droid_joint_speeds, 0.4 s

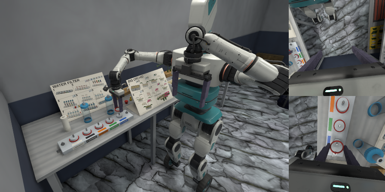R joints 96 63 -107 99 -89 78 35, 456 -357 904, -1 0 -100, 1 -100 0, 58. L joints 110 37 -74 98 112 -115 68, 406 170 1186, 0 0 -100, 0 100 0, 128. Torso joints 392. Base. Camera 920 483 1516, -57 -67 -48, -75 66 -2

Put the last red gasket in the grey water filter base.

[-0.19, -0.03, -0.04, -0.06, -0.09, -0.21, 0.00, 0.57, 0.00, 0.00, 0.00, 0.00, 0.00, 0.00, 0.00, 0.00, 0.000, 0.000, 0.000, 0.000]
